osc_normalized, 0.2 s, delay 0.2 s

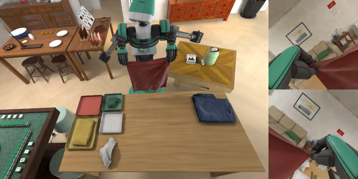R 499 -147 438, 57 8 -82, 81 12 58, 0, tips 14 53 122, 21 65 125, 4 65 125, -12 63 121, -27 65 109. L 509 171 448, 57 -8 -82, -81 11 -58, 0, tips 15 -40 125, 23 -51 126, 4 -50 126, -13 -47 121, -28 -49 109. Base. Camera 1278 -17 1108, -61 -8 -79, -1 100 -9

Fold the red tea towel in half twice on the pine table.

[0.000, 0.000, 0.000, 0.000, 0.000, 0.000, 1.00, 0.000, 0.000, 0.000, 0.000, 0.000, 0.000, 0.000, 0.000, 0.000, 0.000, 0.000, 0.000, 0.000, 0.000, 0.000, 0.000, 0.000, 0.000, 0.000, 0.000, 0.000, 1.00, 0.000, 0.000, 0.000, 0.000, 0.000, 0.000, 0.000, 0.000, 0.000, 0.000, 0.000, 0.000, 0.000, 0.000, 0.000, 0.000, 0.000, 0.000]
